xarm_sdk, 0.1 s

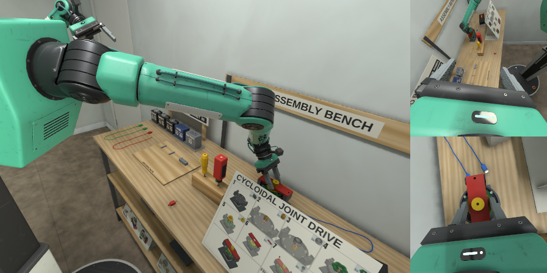R 368 -794 106, -36 -45 -82, -78 63 0, 53. L 525 5 602, -25 -78 -57, -77 52 -37, 110. Base. Camera -357 -576 721, 86 12 -50, 16 -99 4
right.set_servo_cartesian([368.1, -793.6, 105.6, -179.9, -34.9, -128.8])
right.set_gripper_position(407)
left.set_servo_cartesian([524.9, 4.7, 602.1, -146.9, -47.4, -149.3])
left.set_gripper_position(850)
base.move(0.0, 0.0, 0.0)

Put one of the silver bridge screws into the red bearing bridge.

right.set_servo_cartesian([368.5, -793.9, 108.1, -179.9, -34.9, -128.9])
left.set_servo_cartesian([524.8, 5.1, 602.2, -146.8, -47.3, -149.4])
base.move(0.0, -0.2, 0.0)
